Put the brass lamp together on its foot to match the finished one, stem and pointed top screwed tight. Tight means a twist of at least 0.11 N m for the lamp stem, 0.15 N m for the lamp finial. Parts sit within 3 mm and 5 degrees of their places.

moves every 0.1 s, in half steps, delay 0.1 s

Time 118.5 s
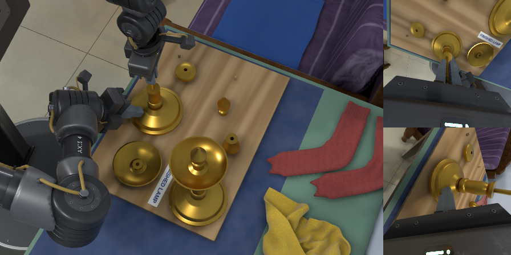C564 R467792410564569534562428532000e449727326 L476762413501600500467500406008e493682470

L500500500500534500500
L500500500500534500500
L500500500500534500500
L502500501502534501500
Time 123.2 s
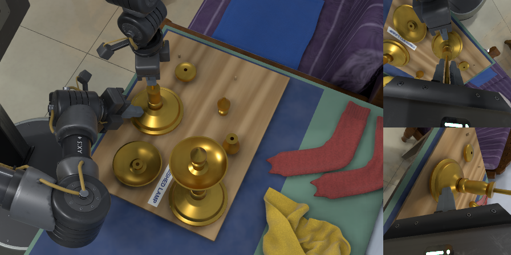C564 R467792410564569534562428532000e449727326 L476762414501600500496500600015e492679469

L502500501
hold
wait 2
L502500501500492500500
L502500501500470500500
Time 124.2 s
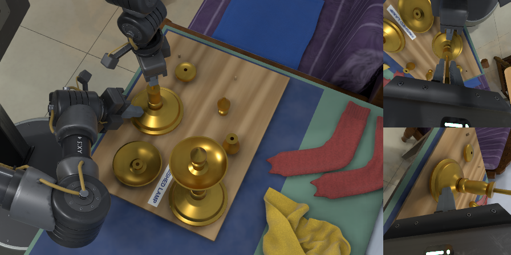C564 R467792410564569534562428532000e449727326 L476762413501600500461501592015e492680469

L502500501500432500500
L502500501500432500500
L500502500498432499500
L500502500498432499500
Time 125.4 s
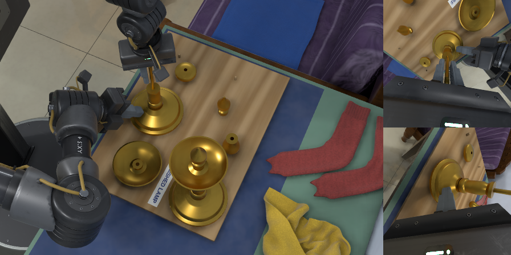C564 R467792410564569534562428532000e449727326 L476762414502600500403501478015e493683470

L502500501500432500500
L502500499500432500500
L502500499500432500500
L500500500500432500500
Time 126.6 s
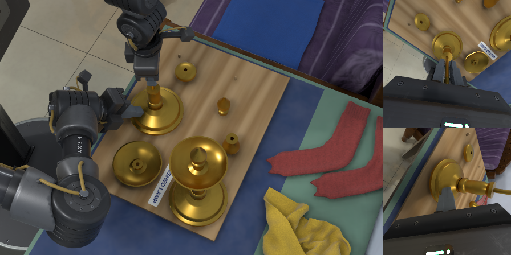C564 R467792410564569534562428532000e449727326 L476762413502600501501501400015e493683469

L502502501
L502502499500500500500
hold
L502500501
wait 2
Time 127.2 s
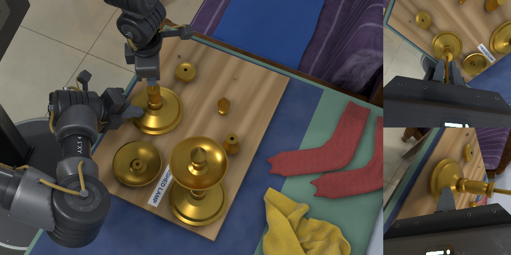C564 R467792410564569534562428532000e449727326 L476762413502600501504501400015e493683469

hold
L501500498500500500485
hold
hold
L502502501
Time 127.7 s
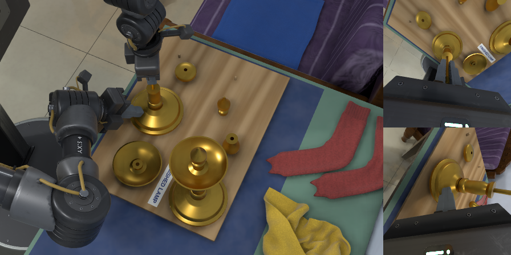C564 R467792410564569534562428532000e449727326 L476762413502600500504500400008e493683469

hold
L502502501500500500500
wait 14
L502500501
hold
hold
L502500499500510500500
L502500499500540500500
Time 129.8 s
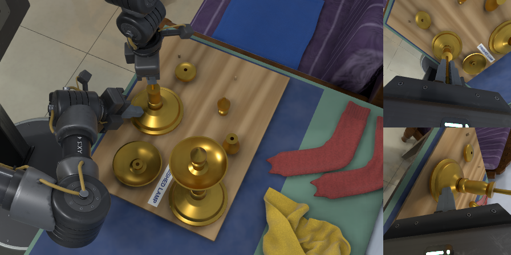C564 R467792410564569534562428532000e449727326 L476762413502600500504500400008e493683469

L502500501500568500500
L502500501502584501500
L502500501502588501500
L502500501502588501500
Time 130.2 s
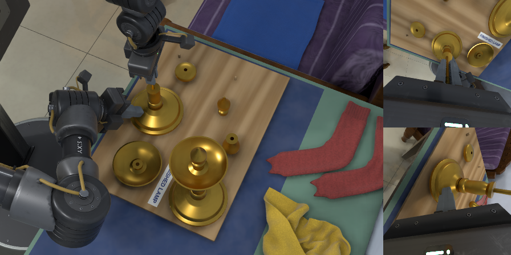C564 R467792410564569534562428532000e449727326 L476762413502600499466500406008e493682470

L502500501502588501500
L502500501504588501500
L502500501504588501500
L502500501504588501500
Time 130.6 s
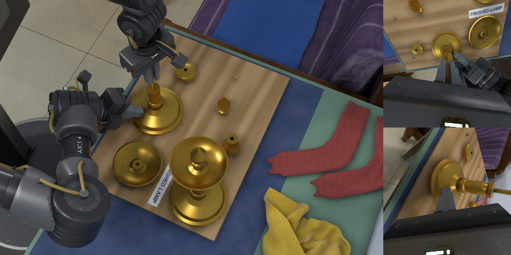C564 R467792410564569534562428532000e449727326 L476762413501600499419500441008e493682470

L502500501504588499500
L502500501502590499500
L502500501502582499500
L502500501502562499500
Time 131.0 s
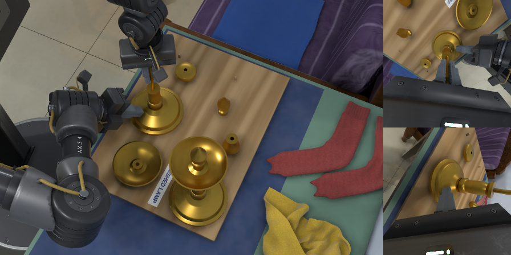C564 R467792410564569534562428532000e449727326 L476762413500600500400500496007e492681470

L502500501501542498500
L502500501500532500500
L500500500500530500500
L500500500500530500500
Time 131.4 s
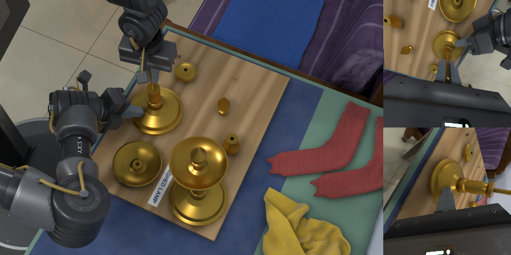C564 R467792410564569534562428532000e449727326 L476762413500600500405500532008e492681470

L500500500500530500500
L500500500500530500500
L500500500500530500500
L500500500500494500500
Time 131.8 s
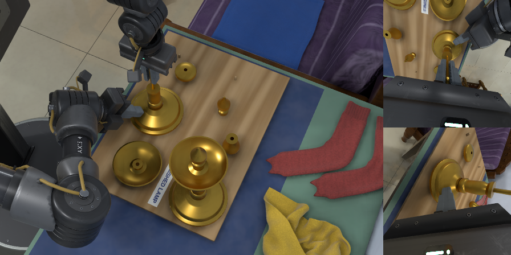C564 R467792410564569534562428532000e449727326 L476762414500600500413500549008e492681470

hold
hold
hold
hold
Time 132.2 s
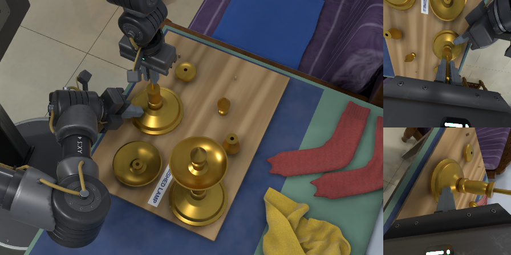C564 R467792410564569534562428532000e449727326 L476762414500600500411500547008e492681470

L500500500500500500515
L500500500500500500507
hold
hold
hold
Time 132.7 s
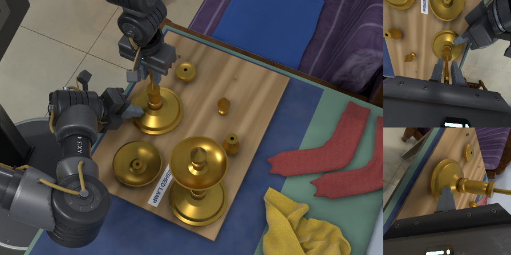C564 R467792410564569534562428532000e449727326 L475762414500600500411500547015e492681470

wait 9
L502502501500492500500
L502502501500470500500
L502500499500446500500
L502500499498434499500
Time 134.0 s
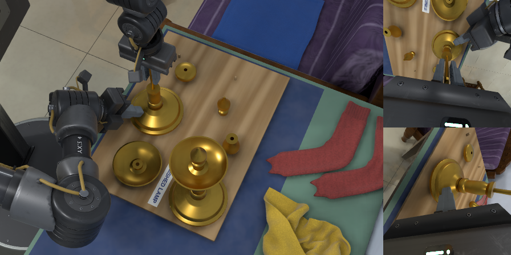C564 R467792410564569534562428532000e449727326 L475762414500600500408500540015e492681470

L502500501498432499500
L502502501500432500500
L502502501500440500500
L502502501500462500500
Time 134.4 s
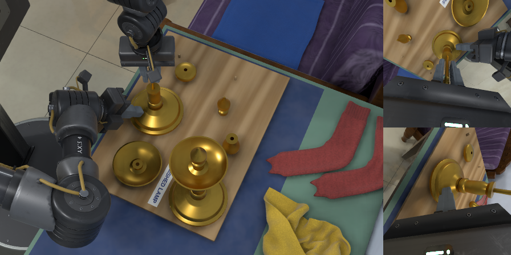C564 R467792410564569534562428532000e449727326 L476762414501600500400501495015e493682470

hold
L502500501
hold
hold
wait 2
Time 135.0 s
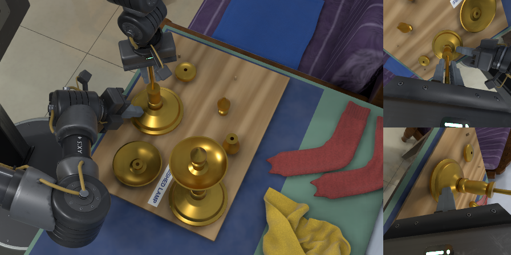C564 R467792410564569534562428532000e449727326 L476762414501600500402501479015e493683470

L502500499500500500485
hold
hold
hold
hold
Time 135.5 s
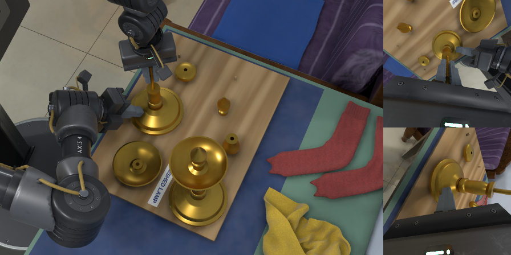C564 R467792410564569534562428532000e449727326 L476762414500600500402500479008e493683470

L502502501500500500500
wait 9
L500500500
hold
hold
hold
hold
hold
hold
hold
L502500501500504500500
L502500501500512500500
L502500501500520500500
L502500501500522500500
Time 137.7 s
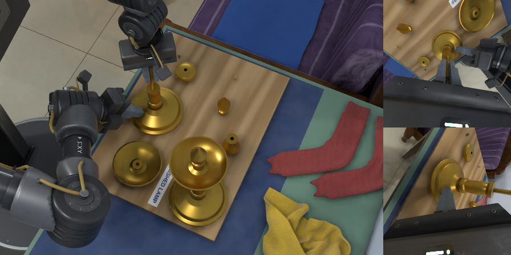C564 R467792410564569534562428532000e449727326 L476762414500600500402500482008e493683470

L500500500500524500500
L502500501500524500500
L502500499500524500500
L502500499500518500500
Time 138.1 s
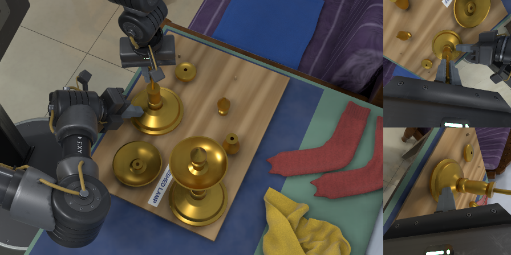C564 R467792410564569534562428532000e449727326 L476762414500600500400500499008e493683470

L500500500500512500500
L500500500500508500500
L502500501502508501500
L502500501502508501500
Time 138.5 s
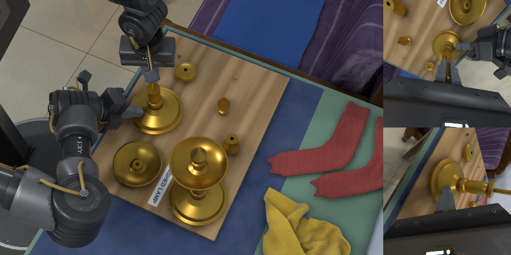C564 R467792410564569534562428532000e449727326 L476762414500600500400500507008e493682470

L500500500500508500500
L501500498500508500500
L502500499500508500500
L502500501500510500500
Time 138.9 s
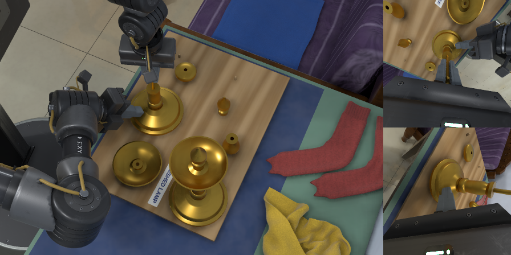C564 R467792410564569534562428532000e449727326 L476762414500600500401500512008e493682470

L500500500500516500500
L502500501500522500500
L502500501501522502500
L500500500502516501500
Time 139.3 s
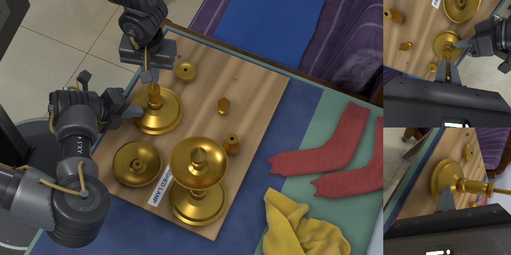C564 R467792410564569534562428532000e449727326 L476762414500600500402500521008e493682470

L501500498500512500500
L501500498499510502500
L501500498499508502500
L502500501499508502500
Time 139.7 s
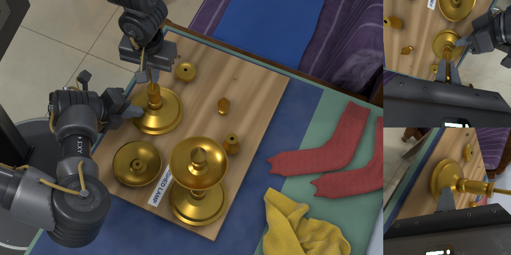C564 R467792410564569534562428532000e449727326 L476762414500600500405500531008e492682470

L502500501499508502500
L502500501499508502500
L502500501499508502500
L502500501500498500500
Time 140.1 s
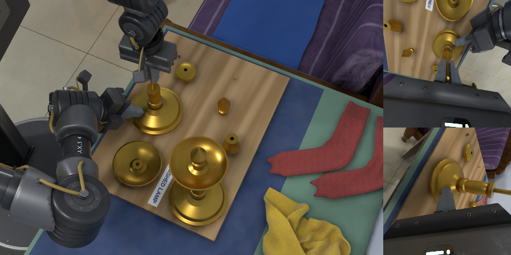C564 R467792410564569534562428532000e449727326 L476762414500600500406500535008e493682470

hold
hold
hold
hold
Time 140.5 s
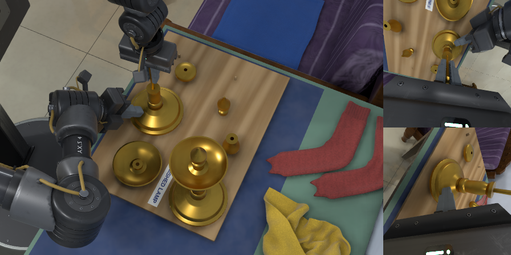C564 R467792410564569534562428532000e449727326 L476762414500600500406500535008e493682470

L502500501500500500514
L502500501500500500507
hold
hold
hold
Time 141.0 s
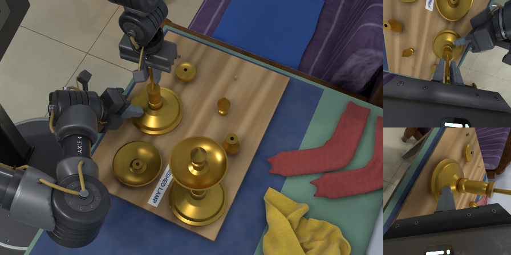C564 R467792410564569534562428532000e449727326 L476762414500600500406500535015e493682470

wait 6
L503500505500500500540
L506500514499500502540e498486520
L512498531495498503540e496476543
L517500542493496502540e496472563
L521504550488494505540e495476584
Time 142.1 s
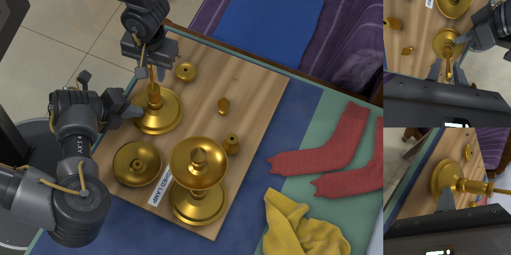C564 R467792410564569534562428532000e449727326 L477761418499600498406500534045e492678477

L527514551484490506500e490484599
L531526551477484506500
L533536545475478507500
L531540538475476507500
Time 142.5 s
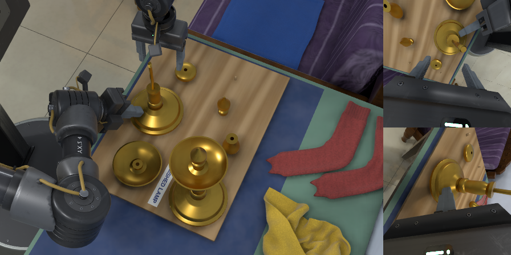C564 R467792410564569534562428532000e449727326 L482765427497599486404500526078e490681498

L530540534477478506500
L527542531480480503500
L527546529480480503500
L527552529483480501500
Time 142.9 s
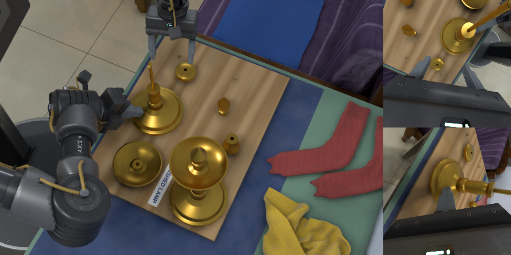C564 R467792410564569534562428532000e449727326 L487773434496596471401500512078e487692515

L528556527483480501500
L525556520485482500500
L523552513488484499500
L515540506492488500500
